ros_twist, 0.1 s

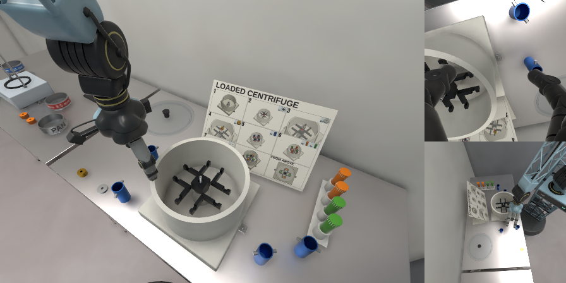R 461 -148 236, 4 1 -100, 87 49 4, 106, tips 0 -70 176, 30 125 157, 0 60 178, -30 124 157. Camera 111 -277 640, 66 -13 -74, -18 -98 1

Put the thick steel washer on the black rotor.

twist: {linear: {x: 0.072, y: 0.186, z: -0.056}, angular: {x: -0.01, y: 0.07, z: -0.49}}
gripper: {position: 0.089}
thumb: {thumb_x: 0.000, thumb_y: 0.021, thumb_z: -0.001}
index: {index_x: 0.000, index_y: 0.000, index_z: 0.000}
middle: {middle_x: 0.000, middle_y: -0.042, middle_z: 0.000}
ring: {ring_x: 0.000, ring_y: 0.000, ring_z: 0.000}
